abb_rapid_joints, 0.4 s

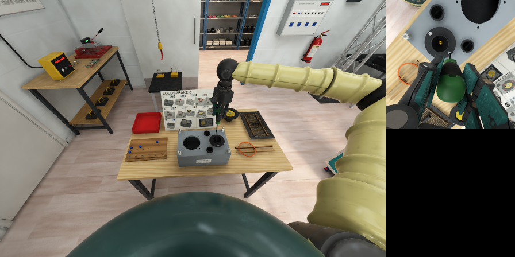R joints 103 53 83 120 -81 -90 -51, 630 -190 319, 0 -1 -100, 89 46 0, 31. Torso joints 750. Base. Head -5 48. Camera 129 -8 776, 67 -6 -74, -9 -100 0
MoveAbsJ [103.4,52.8,82.9,119.8,-81.2,-89.5,-51.1], vmax, fine, tool0;
g_MoveTo 30.6;
Set_torso [749.6];
Set_base [0.0,0.0,0.0];
Set_head [-5.0,48.0];

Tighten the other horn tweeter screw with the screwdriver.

MoveAbsJ [101.9,53.3,84.8,120.0,-81.6,-90.7,-99.8], vmax, fine, tool0;
g_MoveTo 0.2;
Set_head [-4.9,48.0];
